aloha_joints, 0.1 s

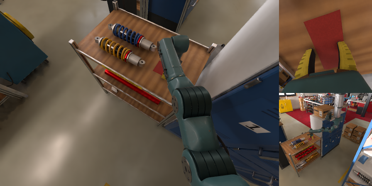R joints 53 39 41 1 0 -81 -52, 276 -468 850, 0 0 -100, -2 -100 0, 68. Torso joints 321. Base. Camera 228 -48 1492, 18 -31 -93, -86 -51 0
[0.928, 0.680, 0.709, 0.025, 0.003, -1.412, -0.907, 0.74, 0.321, 0.000, 0.000, 0.000]

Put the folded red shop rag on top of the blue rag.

[0.930, 0.693, 0.688, 0.027, 0.003, -1.406, -0.909, 0.73, 0.321, 0.000, 0.000, 0.000]
